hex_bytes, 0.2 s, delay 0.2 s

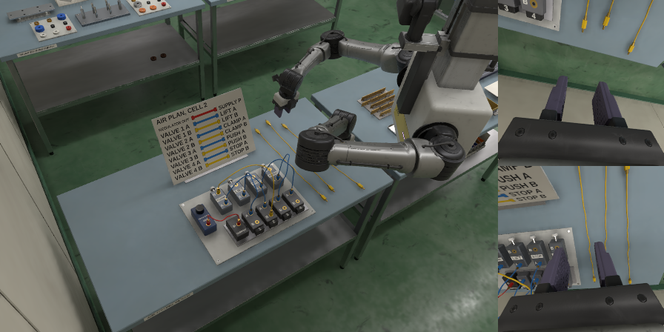R 191 1154 1310, -8 99 11, 80 0 59, 38. L 387 1154 1050, 8 99 -11, 81 0 59, 38. Base. Camera 1422, 3 76 65, 100 -4 0

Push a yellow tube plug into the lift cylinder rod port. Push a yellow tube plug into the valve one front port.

93F8209D07F993181B99488280E9618066C97FC994800800800
